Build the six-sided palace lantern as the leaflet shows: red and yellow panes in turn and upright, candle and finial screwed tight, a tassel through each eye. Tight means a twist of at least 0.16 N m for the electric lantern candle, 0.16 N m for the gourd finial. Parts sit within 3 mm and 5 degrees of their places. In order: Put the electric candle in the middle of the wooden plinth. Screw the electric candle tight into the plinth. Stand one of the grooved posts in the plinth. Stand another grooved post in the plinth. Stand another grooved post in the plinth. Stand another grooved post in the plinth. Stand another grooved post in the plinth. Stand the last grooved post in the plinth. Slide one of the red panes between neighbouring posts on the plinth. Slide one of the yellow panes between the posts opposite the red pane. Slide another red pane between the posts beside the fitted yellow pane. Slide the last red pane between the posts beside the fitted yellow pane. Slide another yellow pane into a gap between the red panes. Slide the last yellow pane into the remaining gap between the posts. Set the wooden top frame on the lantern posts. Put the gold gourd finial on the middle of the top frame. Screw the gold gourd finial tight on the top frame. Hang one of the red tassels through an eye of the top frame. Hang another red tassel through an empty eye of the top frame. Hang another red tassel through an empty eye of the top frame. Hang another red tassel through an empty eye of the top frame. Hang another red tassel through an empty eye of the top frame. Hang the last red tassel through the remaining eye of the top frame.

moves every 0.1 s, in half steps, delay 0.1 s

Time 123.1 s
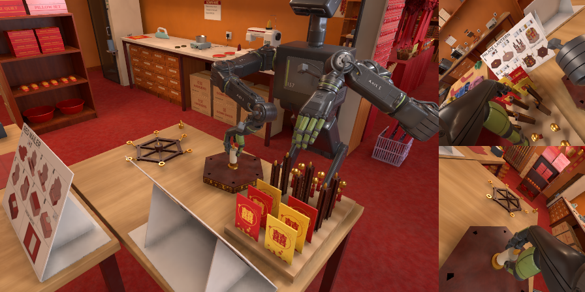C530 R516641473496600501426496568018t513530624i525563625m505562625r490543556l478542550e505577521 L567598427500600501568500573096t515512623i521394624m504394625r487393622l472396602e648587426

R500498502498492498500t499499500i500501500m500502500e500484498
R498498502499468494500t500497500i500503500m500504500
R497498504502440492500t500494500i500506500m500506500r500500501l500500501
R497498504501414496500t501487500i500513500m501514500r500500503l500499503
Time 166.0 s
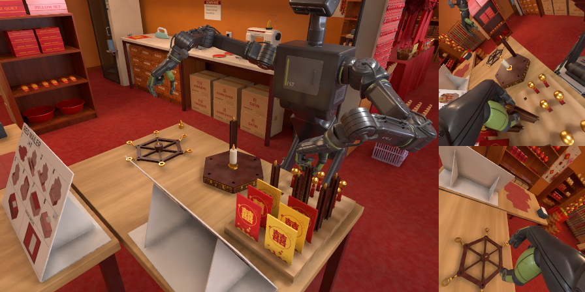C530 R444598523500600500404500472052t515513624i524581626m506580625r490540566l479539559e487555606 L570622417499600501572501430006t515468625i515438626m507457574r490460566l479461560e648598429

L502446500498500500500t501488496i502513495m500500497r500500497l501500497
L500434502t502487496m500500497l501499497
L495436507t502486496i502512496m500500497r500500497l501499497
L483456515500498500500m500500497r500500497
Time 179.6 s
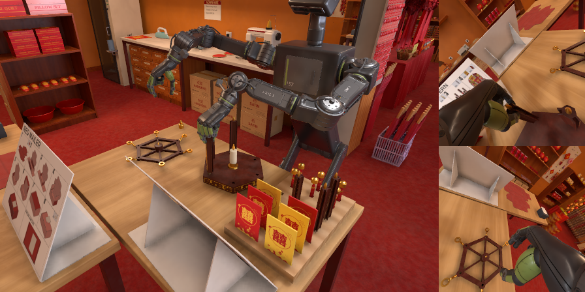C530 R444598523500600500404500472052t515513624i524581626m506580625r490540566l479539559e487555606 L493619459498600501588501548004t515466624i516439625m507455563r490458556l478458551e586589446

L504510503498502500500
L502508502
hold
L502500500
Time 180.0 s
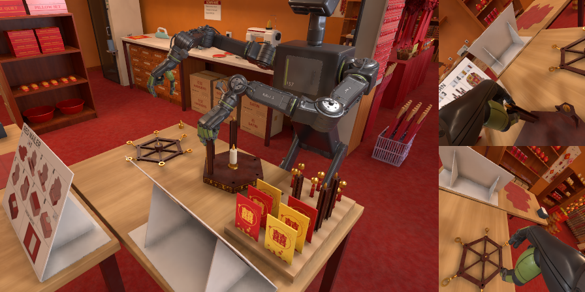C530 R444598523500600500404500472052t515513624i524581626m506580625r490540566l479539559e487555606 L493622459499600500588501548004t515466624i516439625m507455563r490458556l478458551e586590447

hold
hold
Lt502489497i501511497r500499500
L504500499t501496499i501504499
L504498501t500501500i500499500r500501500
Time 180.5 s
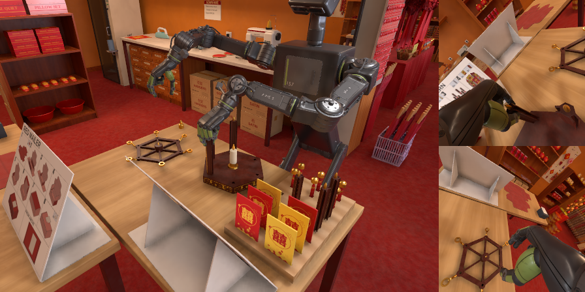C530 R444598523500600500404500472052t515513624i524581626m506580625r490540566l479539559e487555606 L493622459499600500588501548005t515467624i516438625m507455563r490457556l478458551e586590447

L504492501t500503500i500497500r500501500
L502468500t500505500i500496500
L504442499t500514500i500488500m500501504r500502502l501502502
L512430492500504500500t500511500i500491500r500501506l501502505
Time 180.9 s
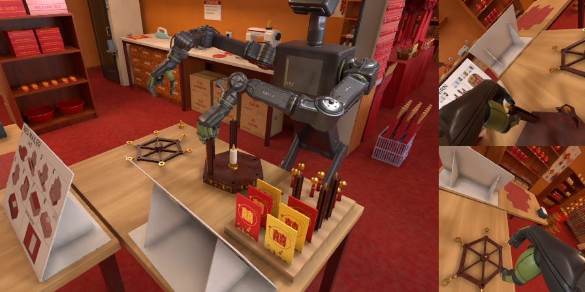C530 R444598523500600500404500472052t515513624i524581626m506580625r490540566l479539559e487555606 L493616459499600500588501548014t515473624i516432625m507456564r490459557l478459551e586587446

L522436484500510500500i499494500m500500506r500501505l501502505
L543456468500520500500m500500506e535478466
L563476451500532500500m500500506r500500502l500500502
L583490433500544500500r500500502l500500502
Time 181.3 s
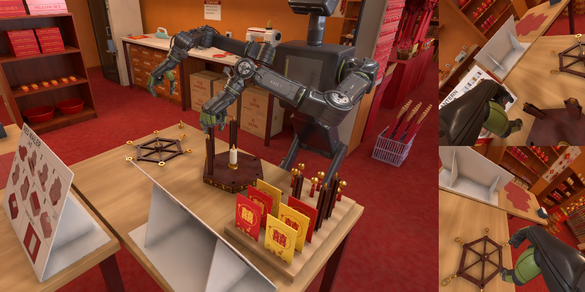C530 R444598523500600500404500472052t515513624i524581626m506580625r490540566l479539559e487554606 L501606453499600500594501534024t515480624i515426625m507456572r490460562l479461556e594583439

L594498425500550498500
L601498422500554498500r500500502l500500502
L601498422500556498500r500500502
L601498422500554500500
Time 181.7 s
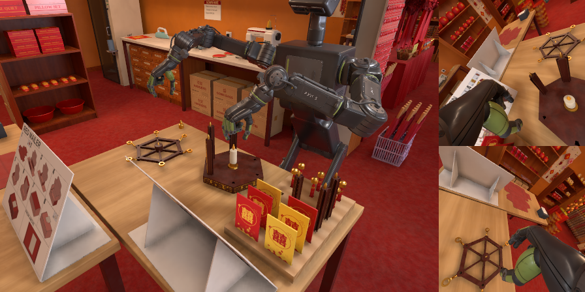C530 R444598523500600500404500472052t515513624i524581626m506580625r490540566l479539559e487555606 L521605436499600500600501496024t515481624i515426625m507456574r490460565l479461559e614587429

L602500418500554498500r500500502
L602500418500556498500
L600500420500556498500
L597500421500554498500
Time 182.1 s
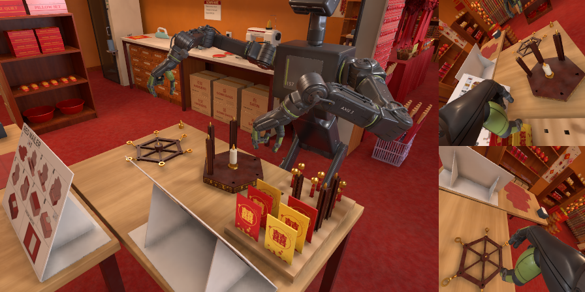C530 R444598523500600500404500472052t515513624i524581626m506580625r490540566l479539559e487555606 L542605419499600500590501457024t515481624i515426625m507456574r490460566l479461559e628587427

L592502427500550498500
L574514445500538498500
L553530461500528498500
L531550478500518498500
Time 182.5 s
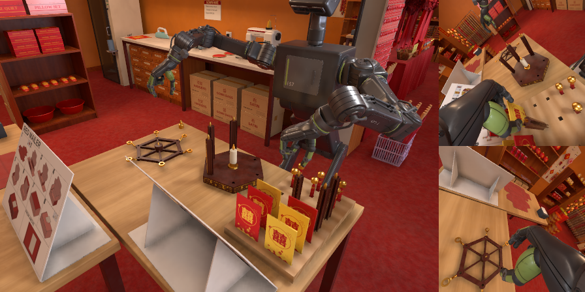C530 R444598523500600500404500472052t515513624i524581626m506580625r490540566l479539559e487555606 L558609407498600500574501433024t515481624i515426625m507456574r490460566l479461559e631587426

L514560491m500500501
L506558499
L504546501e506514501
L504524503
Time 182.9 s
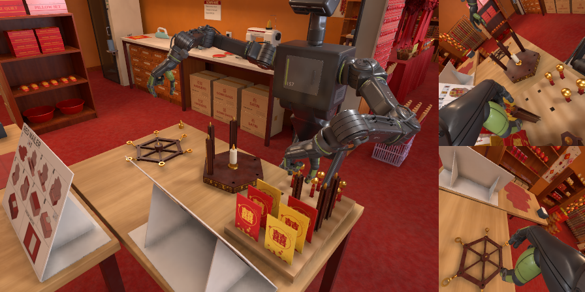C530 R444598523500600500404500472052t515513624i524581626m506580625r490540566l479539559e487555606 L559621405499600501572501430024t515481624i515426625m507456574r490460566l479461559e633591427

hold
L502498502
hold
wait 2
L500498502
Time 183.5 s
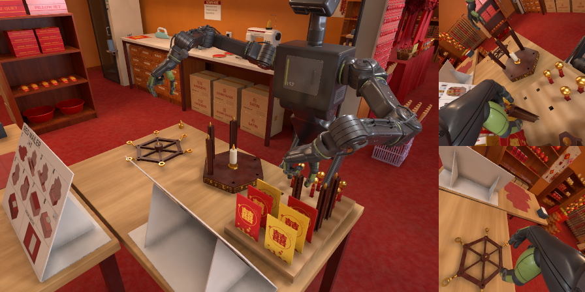C530 R444598523500600500404500472052t515513624i524581626m506580625r490540566l479539559e487555606 L559622405499600500572501431024t515481624i515426625m507456574r490460566l479461559e633591427

hold
hold
hold
Lt500488500i501512500
L504500503500502500500
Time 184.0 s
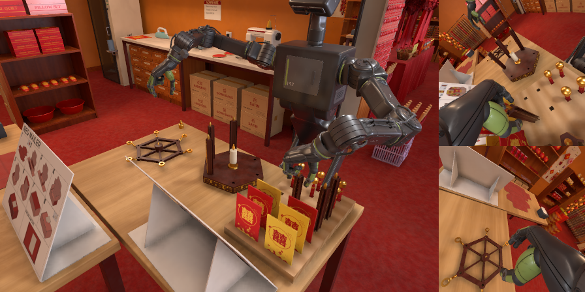C530 R444598523500600500404500472052t515513624i524581626m506580625r490540566l479539559e487555606 L559622406499600500572501431024t515480624i515426625m507456574r490460566l479461559e633591427

Lt500488500i501513500
Li500506500
L502496500t500499500
L502488500t500497498i500506498m500500499r500500499
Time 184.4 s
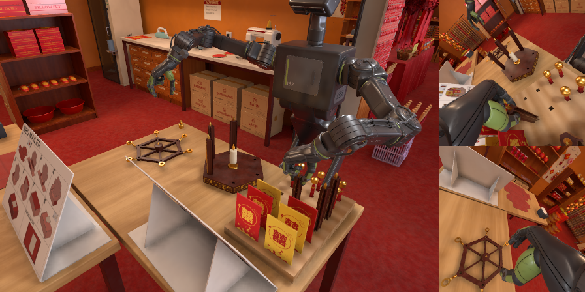C530 R444598523500600500404500472052t515513624i524581626m506580625r490540566l479539559e487555606 L559622406499600500571501430007t515469625i515439626m507456574r490460566l479461559e633591427

L502468500t501491497i502511496m500500497r500500497l500499498
L502446500t501486496i502514495l501500497
L500434502500498500500t501486496i502512496m500500497r500500497l501499497
L499434504500494500500t501485496i502513496m500500497r500500497l501499498
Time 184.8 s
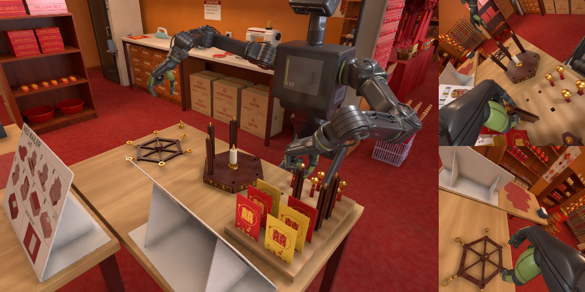C530 R444598523500600500404500472052t515513624i524581626m506580625r490540566l479539559e487555606 L559613406499600501572501430005t515469624i516441625m507456571r491460563l479460556e632588426

L492454509500486500500m500500497l500500498
L487478514500478500500m500500497r500500497l500500498
L479494522500466500500
L472498527500454500500m500500497r499500497l500499498
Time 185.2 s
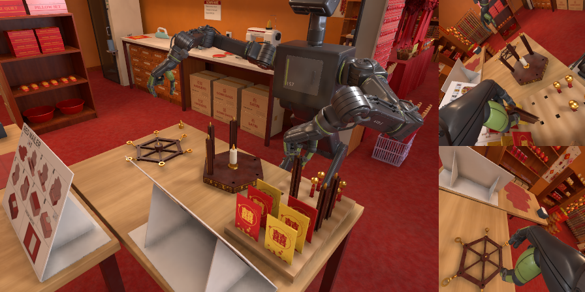C530 R444598523500600500404500472052t515513624i524581626m506580625r490540566l479539559e487555606 L556607408500600501582501443005t515468624i516440626m507456568r491460560l479460554e633586426

L464498536500444502500
L461496541500436502500m500500497r500499498l500499498e520506500
L457496542500432500500e512500500
L455496544500430500500m500500497r500499499e496494499
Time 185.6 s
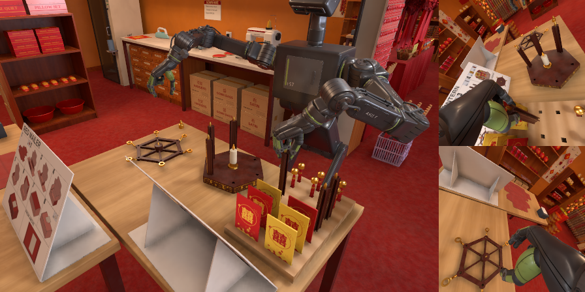C530 R444598523500600500404500472052t515513624i524581626m506580625r490540566l479539559e487555606 L547607416500600500599500485005t515468624i516440626m507456565r490459558l478459552e637588426

L455496544500428502500
L455496544500428502500m500499499r499499499l500499499
L455496544502428502500
L455496544502428502500
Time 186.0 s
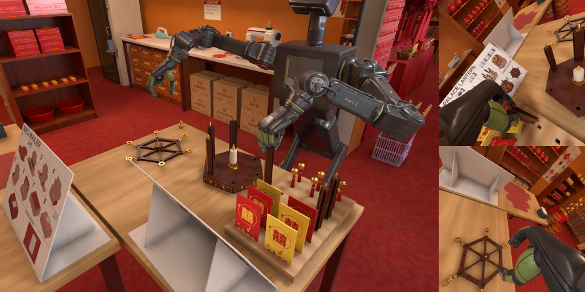C530 R444598523500600500404500472052t515513624i524581626m506580625r490540566l479539559e487555606 L537607425500600500593500536005t515468624i516440626m507455563r490458557l478458551e630587426

L455496544500428500500r500498499
L455496544500428500500
L453498544500426500500
L455498542500428500500e395478538
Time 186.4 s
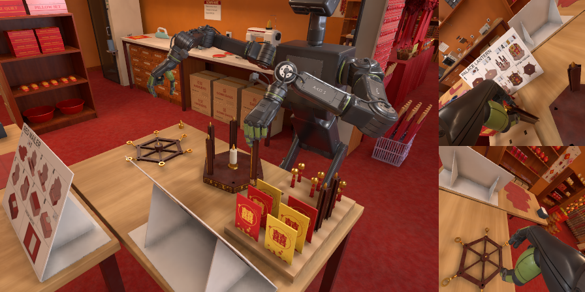C530 R444598523500600500404500472052t515513624i524581626m506580625r490540566l479539559e487555606 L526607435500600501562500579005t515468624i516440626m507455563r490457556l478458551e610585431

L459498541500432500500e404456540
L462498537500438500500e418444541
L469496531500448500500e429444541
Re499502496 L477498526500458500500e443452540
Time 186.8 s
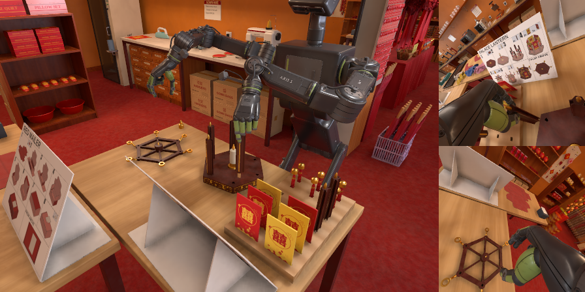C530 R444598523500600500404500472052t515513624i524581626m506580625r490540566l479539559e487554606 L518606443500600501521499598005t515468624i516440626m507455563r490457556l478458551e593575439

L484506517500470500500e457472532
L490510510500480500500e475484522
Re500496498 L497528505500490500500e487496512
L502538502500496500500e493500505
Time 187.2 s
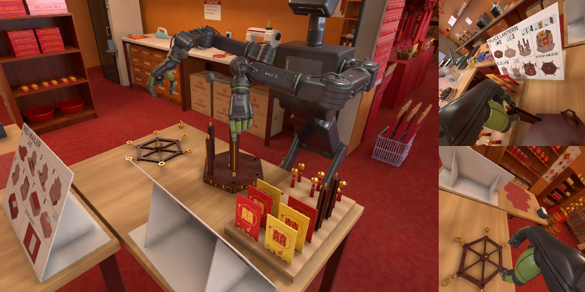C530 R444599523500600500404500472052t515513624i524581626m506580625r490540566l479539559e487555605 L515609445500600501504499600005t515468624i516440626m507455563r490457556l478458551e587571444

L504526501e500502500
L504510501e498504502
Le495500503
hold
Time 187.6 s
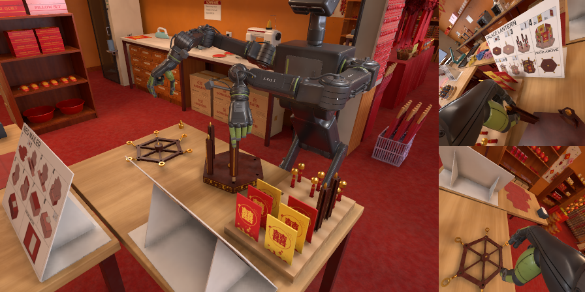C530 R444599523500600500404500472052t515513624i524581626m506580625r490540566l479539559e487554606 L515614446500600500503500600005t515468624i516440626m507455563r490457556l478458551e587571444

hold
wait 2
L504498499
L505498497
hold
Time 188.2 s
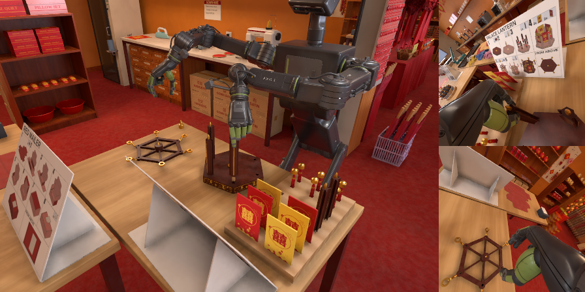C530 R444598523500600500404500472052t515513624i524581626m506580625r490540566l479539559e487554606 L515614446500600500503500600005t515468624i516440626m507455563r490457556l478458551e587571444

hold
hold
L504498501498498502500
L504500499e502492500
L504500499498498502500
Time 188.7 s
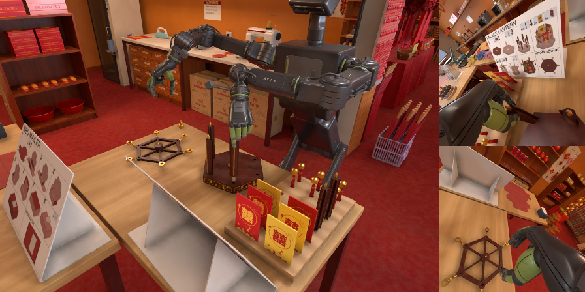C530 R444598523500600500404500472052t515513624i524581626m506580625r490540566l479539559e487554606 L515614445500600500503500600005t515468624i516440626m507455563r490457556l478458551e587570444

hold
hold
L502498500
hold
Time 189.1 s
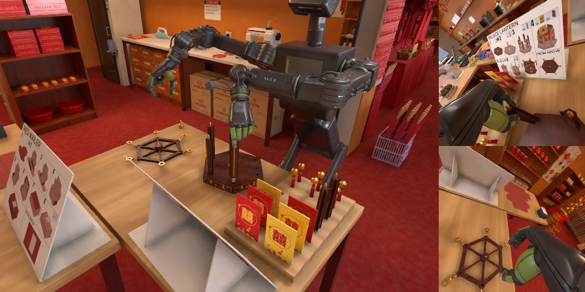C530 R444598523500600500404500472052t515513624i524581626m506580625r490540566l479539559e487554606 L515614445499600499502501600005t515468624i516440626m507455563r490457556l478458551e587570444

L502502500
L502504500e500490502
L504506501e500484502
L504506501e495490503
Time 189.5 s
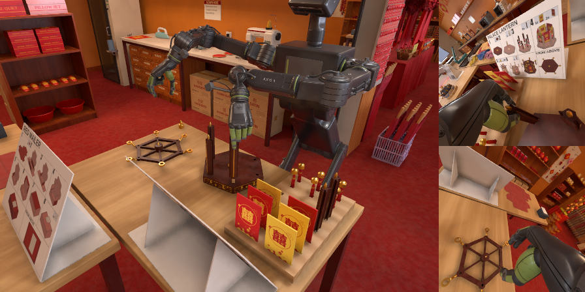C530 R444598523500600500404500472052t515513624i524581626m506580625r490540566l479539559e487554606 L514615445499600499502501600005t515468624i516440626m507455563r490457556l478458551e587569444

L504508501e498500502
L502508500
L504510501
L504508501
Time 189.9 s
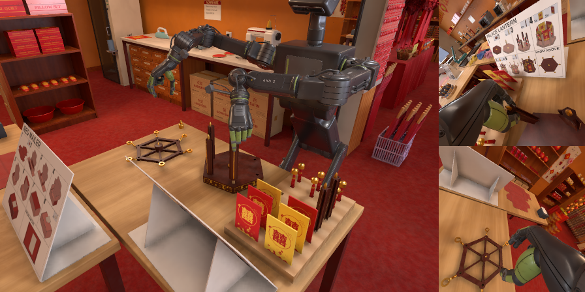C530 R444599523500600500404500472052t515513624i524581626m506580625r490540566l479539559e487554606 L515617445499600499502501600005t515468624i516440626m507455563r490457556l478458551e587568444

L504510499
L502510498
L502508500
L504508501
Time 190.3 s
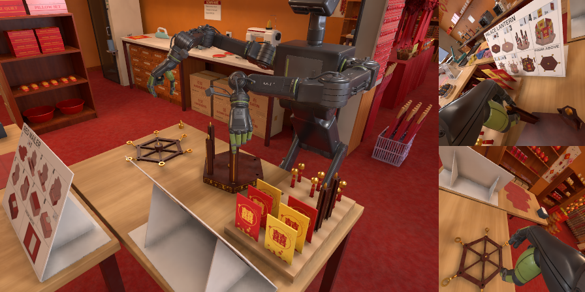C530 R444598523500600500404500472052t515513624i524581626m506580625r490540566l479539559e487554606 L515620445499600499502501600005t515468624i516440626m507455563r490457556l478458551e587570444

L504506501
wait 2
L504502501t502491498i502509497
Lt500498499i500502499
Lt500502500i500498500
L502494498t500504500i499497500
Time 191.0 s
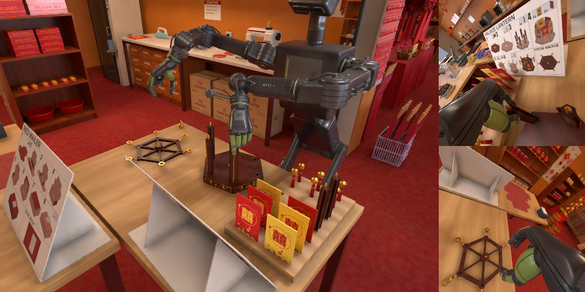C530 R444598523500600500404500472052t515513624i524581626m506580625r490540566l479539559e487554606 L515621445499600499502501600007t515469624i516439626m507455563r490457556l478458551e587571444

L502470498t500506500i499492500m500500501r500501501l500501501
L504444499t500512500i499486500m500502504r500502504l500502503e502466502
L511432494500498502500t500509500i500489500m500501504r500501503l501502505e506446501
L519436485500494500500t500505500i500495500m499501507r500501506l501503504e515442499
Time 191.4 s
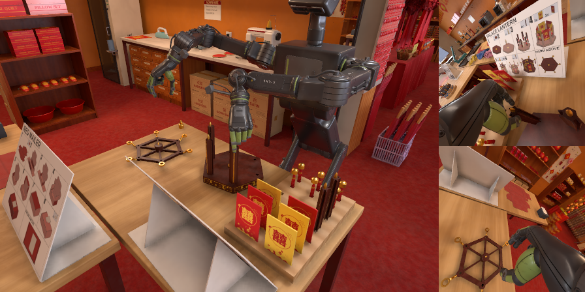C530 R444599523500600500404500472052t515513624i524581626m506580625r490540566l479539559e487554606 L515614445499600499502501600021t515478624i515428626m507456566r490458558l478459553e588564444

L534454470500486500500m499500506r500501505l501501505e524448493
L552476453502480500500m499500506r500500504e536466481
L572490437502472500500m500500502r500500502e550468473
L587496423500466500500m500500502r500500502l500500502e562458474
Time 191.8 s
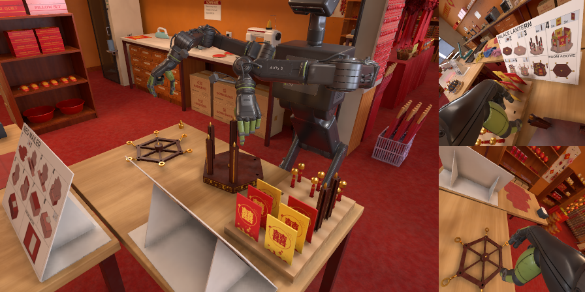C530 R444598523500600500404500472052t515513624i524581626m506580625r490540566l479539559e487554605 L523606437498600499490500600024t515481624i515426626m506457573r490459564l479461558e596555440

L594498419500464498500e564468474
L594496419502464498500e564476476
L594496419502464498500r500501501e565480478
L592498418500464500500e561490480
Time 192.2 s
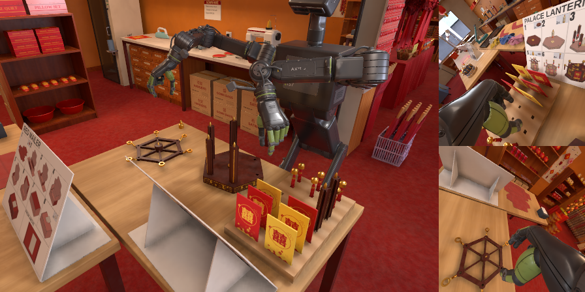C530 R444598523500600500404500472052t515513624i524581626m506580625r490540566l479539559e487554606 L542606420498600500464499593024t515481624i515426626m506457574r490459565l479461560e611549434

L591500420500464500500e559504479
L592498418500464498500e559510481
L589498424500466498500e550510485
L581502430500468498500e543512488
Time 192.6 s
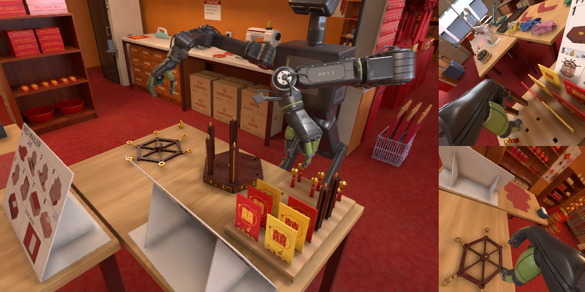C530 R444598523500600500404500472052t515513624i524581626m506580625r490540566l479539559e487554606 L561606403499600501441499581024t515481624i515426626m506457574r490460566l479461560e624550430

L562518447500476500500e533516490
L544534462500484500500e518520491
L524550480498492500500e505524493
L512558492498496500500
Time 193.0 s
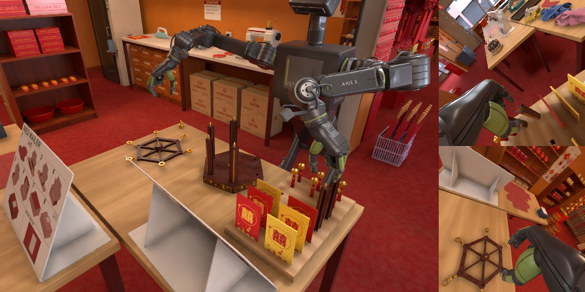C530 R444598523500600500404500472052t515513624i524581626m506580625r490540566l479539559e487554606 L573611392499600501429498570024t515481624i515426626m506457574r490460566l479461560e629554428

L504554501
L502542502
L502522500
hold
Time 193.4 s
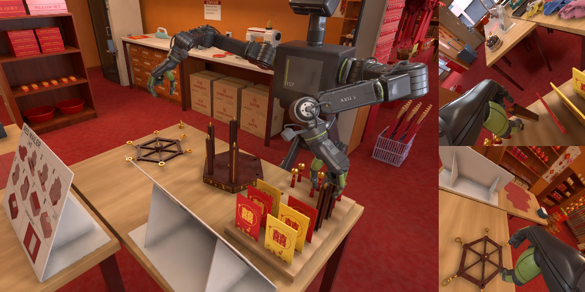C530 R444598523500600500404500472052t515513624i524581626m506580625r490540566l479539559e487554606 L574622392499600500428499570024t515481624i515426626m506457574r490460566l479461560e628558427

hold
L504498503
hold
Lt500494500i500507500
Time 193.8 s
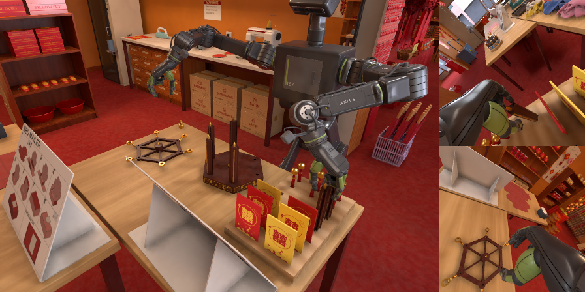C530 R444598523500600500404500472052t515513624i524581626m506580625r490540566l479539559e487554606 L574622392499600500428499570024t515481624i515426626m506457574r490460566l479461560e628558427

Lt500488500i500513500
L500500502t500488500i501514500
Lt500489500i500508499
Lt500497500i501506499
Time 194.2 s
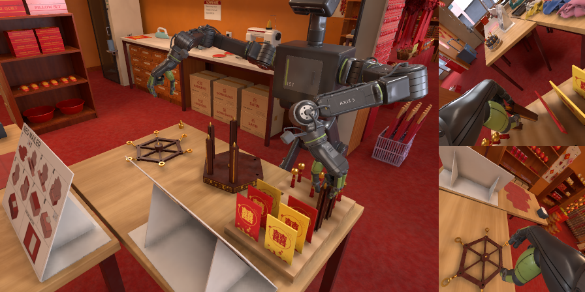C530 R444598523500600500404500472052t515513624i524581626m506580625r490540566l479539559e487554606 L573623392499600500428499570006t515469625i515439626m506457574r490460566l479461560e628558427

L502494502t501500499i501505498
L502488500t501495498i502511497m500500498r500499498l500500498
L502468500t501488496i502514496m500500497r500500497l501500497
L504446501t501485496i502513496m500500497r500500497
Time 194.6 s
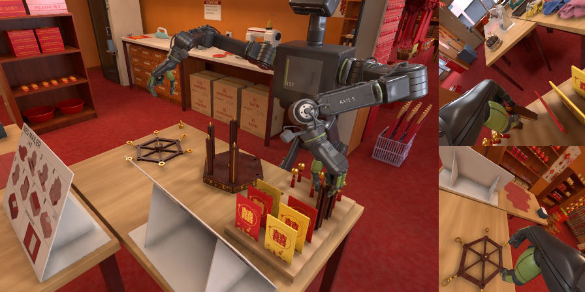C530 R444598523500600500404500472052t515513624i524581626m506580625r490540566l479539559e487554606 L573620392499600500428499570006t515470624i516442625m506457572r490460564l479461558e628557427

L502432502500502500500i502513496m500500497r500500497l501499497e505468507
L501434504500506500500t502485495m500500497r500500497e503470507
L496454511500512500500m500500497r500500497l500500498e505478505
L492480519500522500500t502486496i502514495m500500497r500500497l500500498e512490502
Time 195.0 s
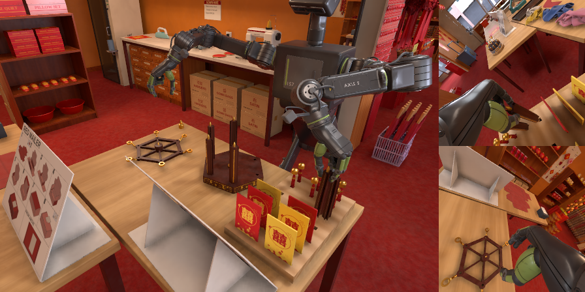C530 R444598523500600500404500472052t515513624i524581626m506580625r490540566l479539559e487554606 L573608393499600500432499573005t515469624i516441626m506456569r490460561l479460555e630551428

L486494528500536500500e516492501
L485498536500546500500m500500497r500499497l500499498e522494500
L479498545500556500500e529496500
L475498552502564502500m500500497l500499498e529496500
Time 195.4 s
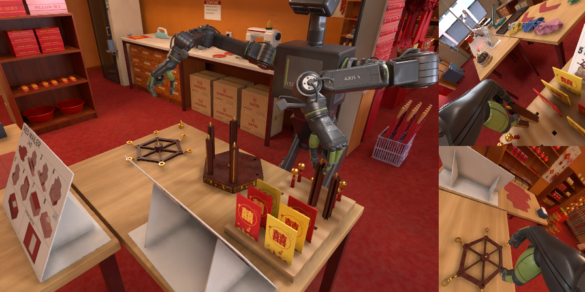C530 R444598523500600500404500472052t515513624i524581626m506580625r490540566l479539559e487554606 L569607400499600500459499591005t515469624i516441626m506456565r490459558l479459553e635550428

L473498556502570502500m500499498r500499499e531498500
L473498556500572500500e531500500
L472500558500572500500e529504500
L470498557500572500500m500500499r499499499l500499499e527506499
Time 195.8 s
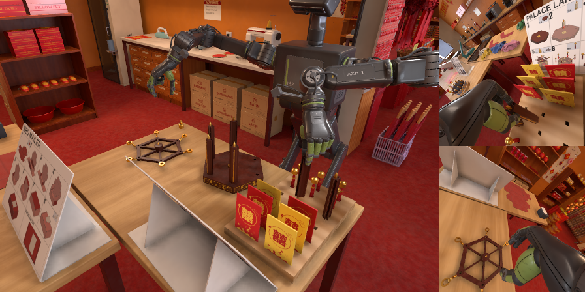C530 R444598523500600500404500472052t515513624i524581626m506580625r490540566l479539559e487554606 L562607412499600500510500599006t515469624i516441626m506455564r490458557l478459551e641550428

L472498558502572502500e527508499
L472498558502572502500e525510499
L473498556500572502500e518510500
L473500556500570500500
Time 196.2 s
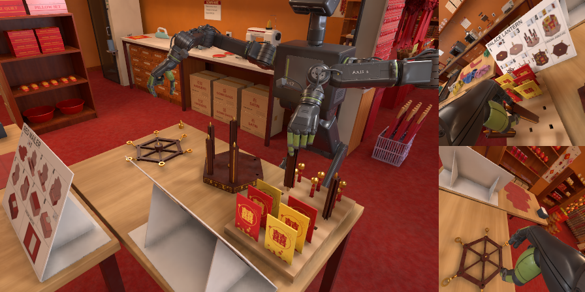C530 R444598523500600500404500472052t515513624i524581626m506580625r490540566l479539559e487554606 L556607423499600500554500584006t515469624i516441626m506455563r490458556l478458551e645551428

L473498556502570500500
L472498558502572500500
L472498558502574500500
L472500558502572500500e486506497
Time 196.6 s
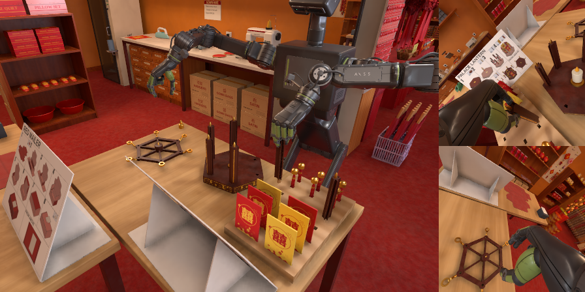C530 R444598523500600500404500472052t515513624i524581626m506580625r490540566l479539559e487554606 L550607435499600500589500545006t515469624i516441626m506455563r490458556l478458551e647553428

L471500555502572502500
L471498555500572502500
L473498554500568500500
L475498552502566500500
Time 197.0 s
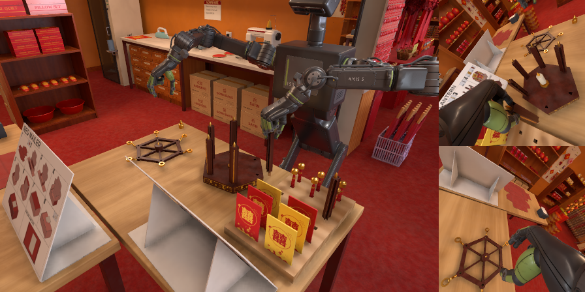C530 R444598523500600500404500472052t515513624i524581626m506580625r490540566l479539559e487554606 L543607448499600500599501487006t515469624i516441626m506455563r490458556l478458551e640556427

L479498545502558500500
L483500535500548500500
L489502526500534500500
L494508519500522500500e480506500
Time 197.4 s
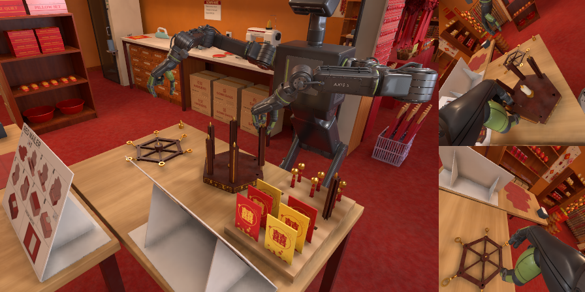C530 R444598523500600500404500472052t515513624i524581626m506580625r490540566l479539559e487554606 L538607456500600500588501453006t515469624i516441626m506455563r490458556l478458551e631560426

L498522512502514502500
L501534504
L504526501500502500500
hold
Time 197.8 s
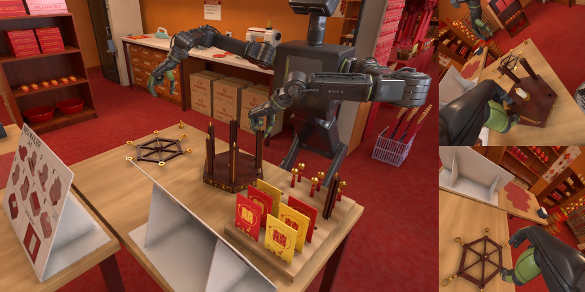C530 R444598523500600500404500472052t515513624i524581626m506580625r490540566l479539559e487554606 L537613458499600501585501448006t515469624i516441626m506455563r490458556l478458551e630563426

hold
hold
hold
L502500498503498505500
L500504498507496507500
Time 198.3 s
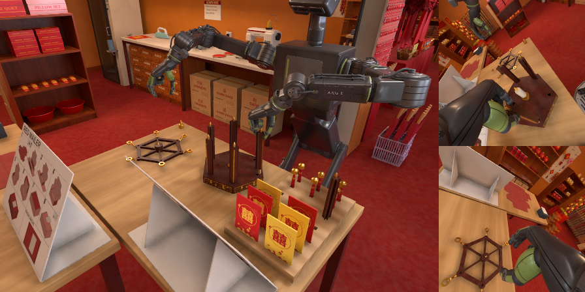C530 R444598523500600500404500472052t515513624i524581626m506580625r490540566l479539559e487554606 L537613458498600501585503448006t515469624i516441626m506455563r490458556l478458551e630563426

hold
hold
hold
hold
